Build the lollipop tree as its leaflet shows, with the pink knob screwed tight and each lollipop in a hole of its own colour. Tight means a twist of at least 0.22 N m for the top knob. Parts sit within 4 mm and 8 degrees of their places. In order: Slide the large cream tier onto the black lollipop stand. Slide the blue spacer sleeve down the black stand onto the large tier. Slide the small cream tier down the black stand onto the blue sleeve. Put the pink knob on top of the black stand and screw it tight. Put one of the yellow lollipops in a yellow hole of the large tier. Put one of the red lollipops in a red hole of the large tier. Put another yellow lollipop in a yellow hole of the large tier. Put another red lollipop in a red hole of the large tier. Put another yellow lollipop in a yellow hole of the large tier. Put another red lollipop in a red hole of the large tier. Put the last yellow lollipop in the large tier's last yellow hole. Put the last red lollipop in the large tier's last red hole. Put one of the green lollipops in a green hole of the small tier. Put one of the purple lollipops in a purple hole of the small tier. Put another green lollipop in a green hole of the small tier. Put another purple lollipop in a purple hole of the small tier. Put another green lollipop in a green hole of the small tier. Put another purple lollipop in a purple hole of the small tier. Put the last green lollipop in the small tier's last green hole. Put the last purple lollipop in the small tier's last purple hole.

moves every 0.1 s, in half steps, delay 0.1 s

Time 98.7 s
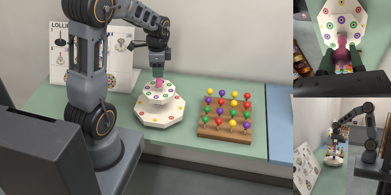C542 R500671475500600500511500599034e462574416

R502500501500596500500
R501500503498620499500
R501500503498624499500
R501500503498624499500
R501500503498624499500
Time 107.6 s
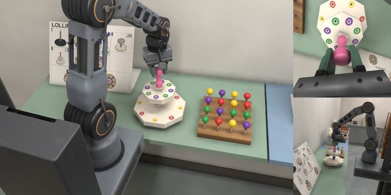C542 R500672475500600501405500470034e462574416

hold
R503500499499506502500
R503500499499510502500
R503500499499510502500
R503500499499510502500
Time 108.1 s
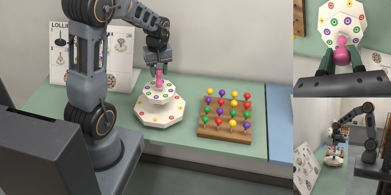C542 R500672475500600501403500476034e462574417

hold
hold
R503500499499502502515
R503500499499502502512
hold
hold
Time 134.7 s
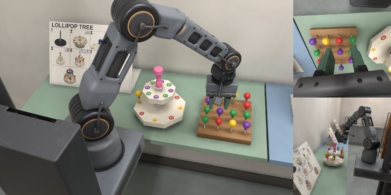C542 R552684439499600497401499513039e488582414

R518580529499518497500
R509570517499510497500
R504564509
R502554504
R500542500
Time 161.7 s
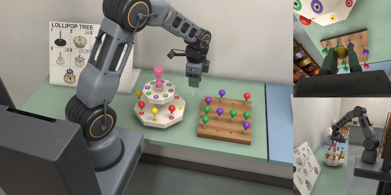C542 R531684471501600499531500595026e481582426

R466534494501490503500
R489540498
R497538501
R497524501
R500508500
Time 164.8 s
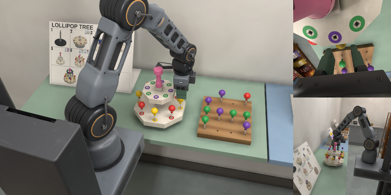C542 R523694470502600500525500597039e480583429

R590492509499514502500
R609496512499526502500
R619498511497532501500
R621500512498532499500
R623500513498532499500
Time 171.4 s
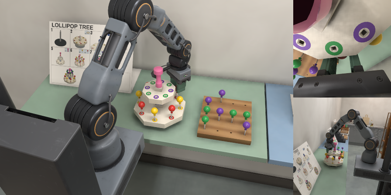C542 R519702487499600499448501586034e483592441

hold
hold
R500490500
R500474500
R501462498498502499504
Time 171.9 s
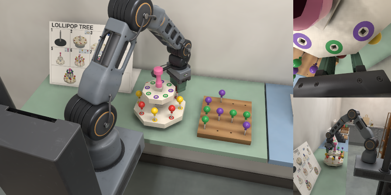C542 R519701487499600499448501586035e483591441

R504458498497506501500
R513464489496510502500
R529478475495516501500
R546490458488530500500
R562496444480548498500
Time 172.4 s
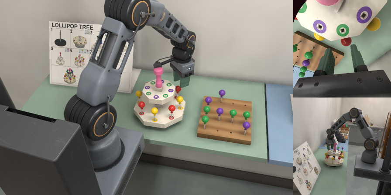C542 R523692484498600495457504590039e482588437

R571498435474562496500
R577500430471570494500
R572502434475562492500
R562506444480546490500
R542516460485532494500
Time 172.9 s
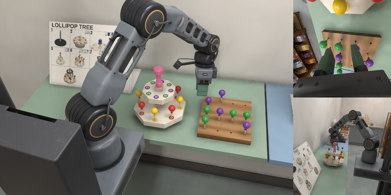C542 R542692467494597476510524596039e492593435

R523530477490520497500
R509544485495510497500
R499552486
R497552486
R497544489
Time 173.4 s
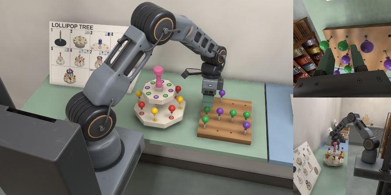C542 R546702461493595471523530593039e498599436

R498530492
R499514495
hold
hold
hold
R499500502500500500495
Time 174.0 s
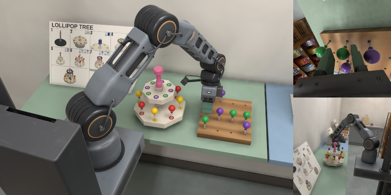C542 R546708459494595471523530593039e500601437

R501500503500500500482
hold
hold
hold
hold
hold
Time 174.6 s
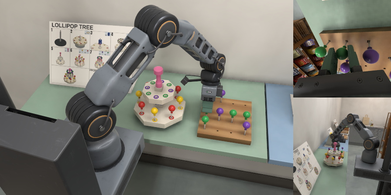C542 R546708459494595471523530593026e500601437

R500498500500500500494
R499484502
R499466502
R493444508500498500500
R484428516502494501500
R463420531502486501500
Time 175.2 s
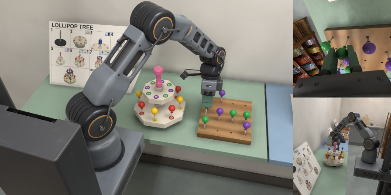C542 R545699460494596471522529593026e498598435

R443422545502478501500
R430424554503472502500
R429424556503468502500
R430424554503462502500
R430426554503458502500
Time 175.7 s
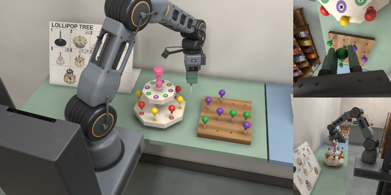C542 R529678473500596473499527596026e482586433

R426428554502454501500
R425432551502454501500
R425444544502460501500
R427460533500470500500
R430486516499478502500
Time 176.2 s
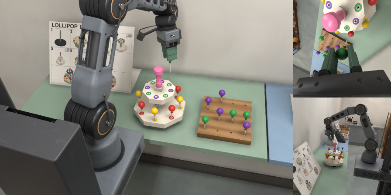C542 R509661486510597477462525589026e468579430

R433512502499482502500
R441534493500486500500
R454544491500490500500
R474544494500494500500
R492538498
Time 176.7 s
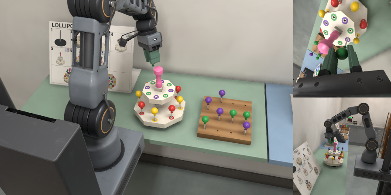C542 R494667486513597478451526583026e461577427

R500522500
R501508498
hold
hold
R502510501498500503500
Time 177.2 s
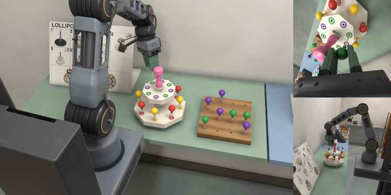C542 R494671485514597478450526583026e462578429

R500520500497500505500
R500526500
R498528499
R500530500
R500528500
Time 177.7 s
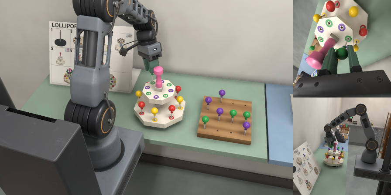C542 R494677485511597476450526582026e463579432

R500518500
hold
hold
R500500500500500500515
R500500500500500500509
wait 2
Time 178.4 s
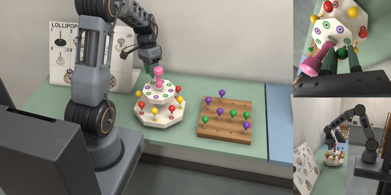C542 R494680485512596476450526582026e464580434

hold
hold
R498492503
R498476508
R497462512500500500504
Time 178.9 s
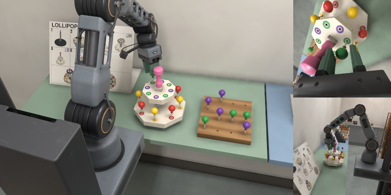C542 R493678486511596476450526582035e464580434

R502454520500502500500
R519466530500510500500
R546492544502524501500
R571518545503534499500
R588532532503540499500
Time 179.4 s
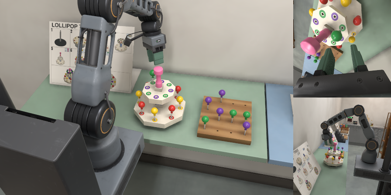C542 R500672494508597476460525588039e465582436

R588534513503546499500
R576532497504552498500
R569534485502558497500
R573536471499566497500
R583542459498570499500
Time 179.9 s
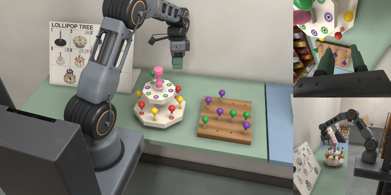C542 R521680495498597476504524597039e479591444

R587546447497570498500
R589548441495564497500
R588548438494556499500
R578546444496546500500
R558542453496534500500
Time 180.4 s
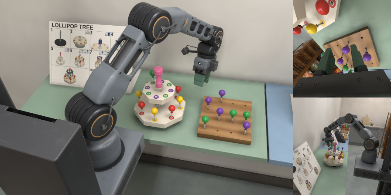C542 R544693480485596477557527577039e496601442

R537544466497520498500
R516550477
R503550483
R496542488
R495528492
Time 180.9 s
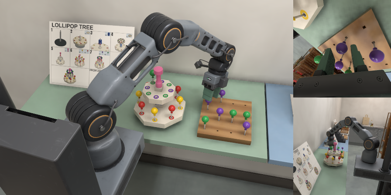C542 R550705473482596478567528569039e504609441

R495514497
R498504499500500500500
hold
hold
R500498500500500500482
hold
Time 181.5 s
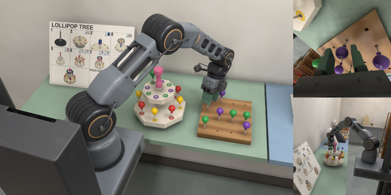C542 R550708472482596478567528569039e504610441

R500500500
hold
hold
hold
R500492500
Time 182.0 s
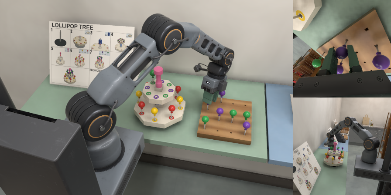C542 R550708472482596478567528569026e504610441

R499478502500500500494
R497454505
R491430511500498500500
R476416521500492500500
R456414534502482501500
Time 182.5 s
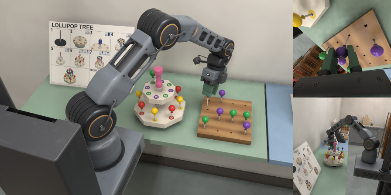C542 R548697474483596478566528570026e502605440

R441418544502476501500
R433420546503470502500
R426424542503466502500
R419428538502466501500
R411442528502468501500
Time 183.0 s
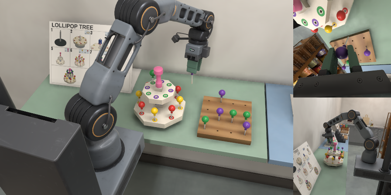C542 R531675485489596476546526585026e488593439

R400462515501470503500
R400480503501474503500
R410494498501480503500
R433506495500486500500
R463518496500494500500
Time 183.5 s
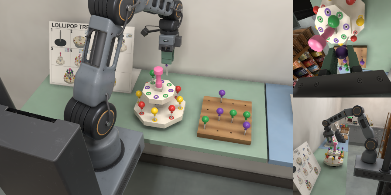C542 R507668487493597475524526593026e472583435

R485520498
hold
hold
hold
R500510500498500503500
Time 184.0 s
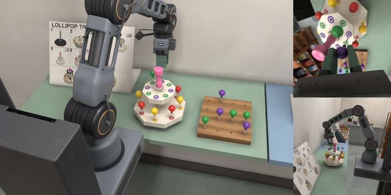C542 R503671487494597475523526594026e470582434

R501520498499500506500
R501528498
R500528500
R500530500
R500530500
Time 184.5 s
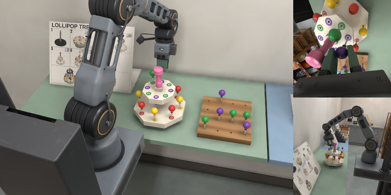C542 R504677486491596474522527594026e472584436

R500518500
hold
hold
R500500500499500502514
R500500500499500502509
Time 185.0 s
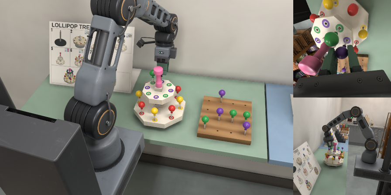C542 R503680486491596474522527594026e473585438

hold
hold
R501490503
R503474507
R508460510501502498504
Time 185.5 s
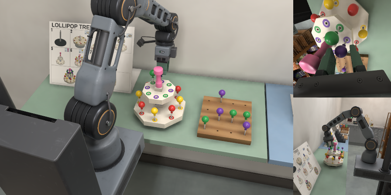C542 R504679487491596474522528594035e473585438

R516456512501504498500
R536472503501514498500
R560502485502528497500
R574524465503538495500
R573532453503540495500
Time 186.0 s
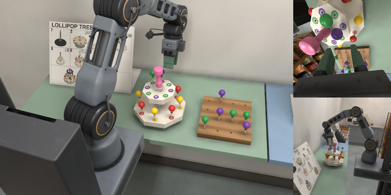C542 R513673486489597477536526590039e475585436

R560532450503548495500
R548530452501562494500
R540530452501572494500
R539532446500576496500
R541534439501578498500
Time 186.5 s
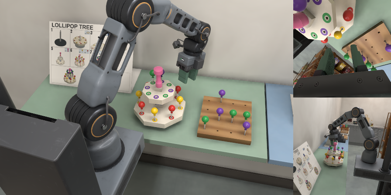C542 R528681473484598486579521558039e484586432

R545538432500578500500
R548542424497576501500
R549546418495572504500
R543544423497562505500
R533540441498548503500
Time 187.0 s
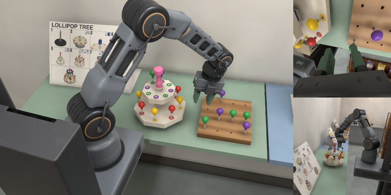C542 R540693453476597499597524494039e494589424

R518542462499530502500
R504550477
R496552488
R491546495
R493532500
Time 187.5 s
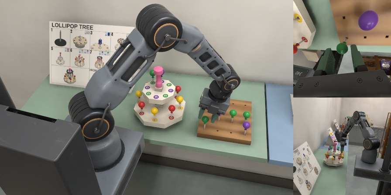C542 R543705445475597503594525476039e502594421

hold
hold
hold
hold
R498500499497500501495
R498498496497500501482
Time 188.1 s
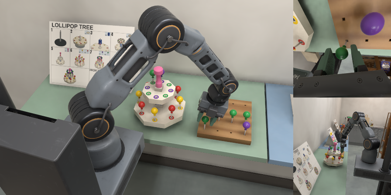C542 R542708445475597503594525476039e503596422

hold
hold
hold
hold
hold
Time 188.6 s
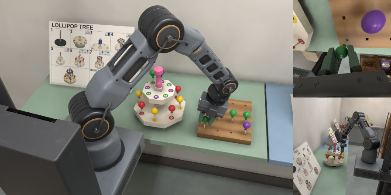C542 R542708445475597502594525476026e503596422

R500496500
R500482500500500500494
R498462503
R491440511500498500500
R482422522500492500500
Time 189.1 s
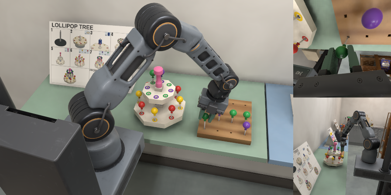C542 R542702445475597502594525476026e501593421

R465416540500478500500
R450416556503466499500
R439416566503454499500
R438414568502448501500
R438420568502442504500
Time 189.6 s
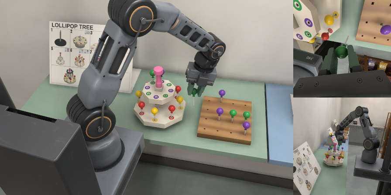C542 R530680459477597496597523504026e486583422

R439428566502440504500
R444442562502452504500
R450460556501468503500
R458490552501478503500
R463516543501482503500
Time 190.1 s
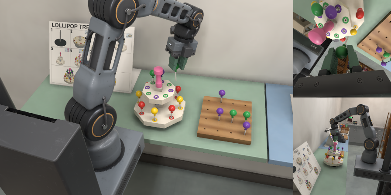C542 R515664475478597487587525543026e475579424

R474532531501488503500
R485534517
R494522506502498501500
R499508502
R500502500500500500500
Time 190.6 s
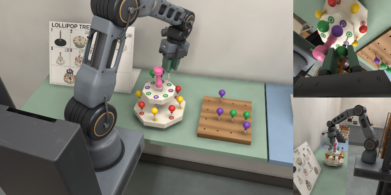C542 R510671481478597486583526550026e475581430

hold
hold
R501504498
R501512498499500502500
R501518498498500503500
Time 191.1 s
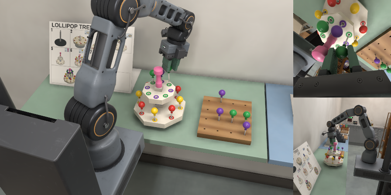C542 R510672480478596486583526550026e475582430

R503518499
R503522499
R501524498
R500524500
R500522500
